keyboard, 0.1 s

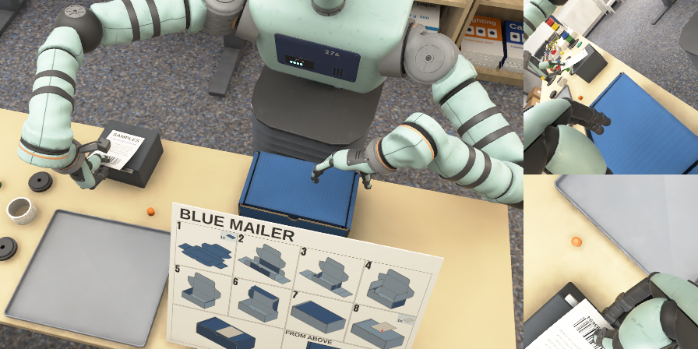R -305 831 562, 24 56 79, -17 83 -54, 0, tips 13 34 104, 18 43 105, 3 43 105. L 171 809 511, 0 100 0, 97 0 -23, 81, tips 13 10 103, 18 -89 104, 3 -90 106. Base. Camera 1717, 1 84 54, 100 -2 0

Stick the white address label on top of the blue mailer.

R> r4 w2
